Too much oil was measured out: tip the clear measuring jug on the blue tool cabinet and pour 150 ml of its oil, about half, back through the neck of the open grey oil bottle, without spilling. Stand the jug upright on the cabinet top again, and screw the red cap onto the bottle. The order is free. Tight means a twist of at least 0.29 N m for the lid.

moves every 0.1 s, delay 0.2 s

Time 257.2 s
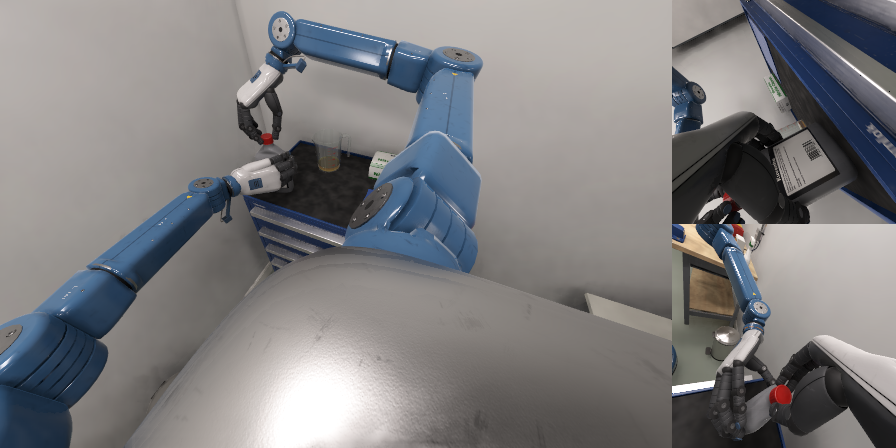C550 R441595425502600499405502470030t522541677i530592679m506592678r482585673l461588655e568540393 L441625425502521598400499502110t522498677i529367678m506367678r482367673l461369654e398587259

R500498499502533502500t502523493i499485495
R500497498502532501500m500493497e509470488
R500497498502530501500
R499497498501528501500t502526492i499484495m500492497
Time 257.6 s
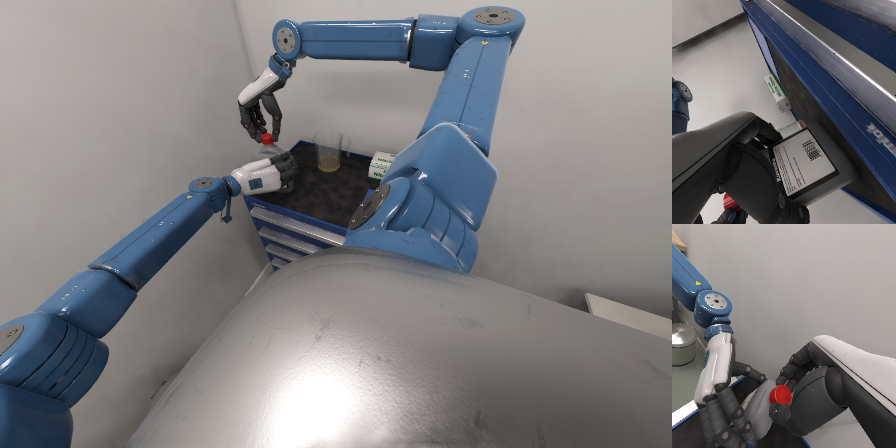C550 R441595425501600499401502517030t521540677i530591678m506592678r482585673l461588655e574525387 L441625425502521598400499502110t522498677i529367678m506367678r482367673l461369654e398587259

R499497499501527501500t503528491i499483495
R499497499502528501500t503529491m500491497
R500497499502529501500t503528491
R499497498502529501500
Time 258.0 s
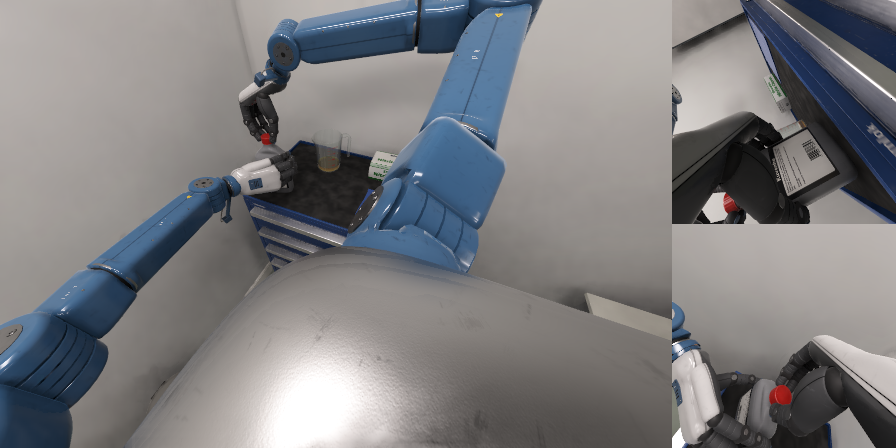C550 R441595425501600499417501555029t521541677i530591678m505592678r482585673l461588655e573514384 L441625425502521598400499502110t522498677i529367678m506367678r482367673l461369654e398587259

R499497499501529500500
R499497499501526500500
R500497499501516500500t503526492m501492497
hold
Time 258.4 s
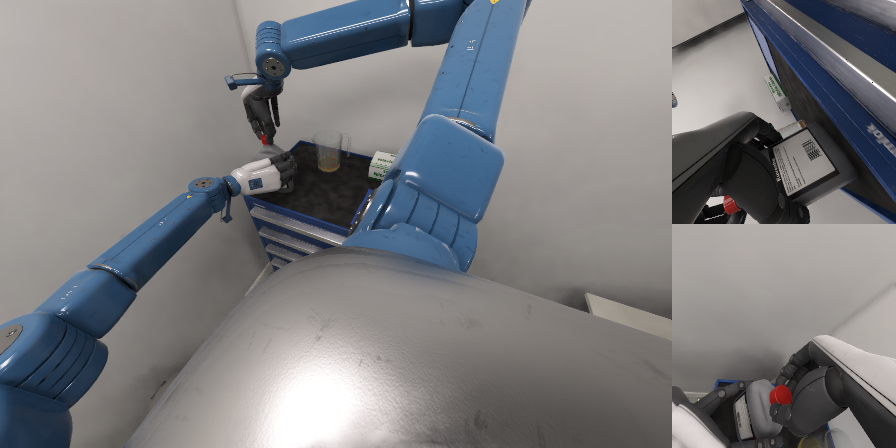C550 R440595425500600499446501584029t521541677i530591679m505592678r482585673l461588655e568512386 L441625425502521598400499502110t522498677i529367678m506367678r482367673l461369654e398587259

hold
hold
Rt503520495i499487497m500493498
Rt501507498i500496499m500498499
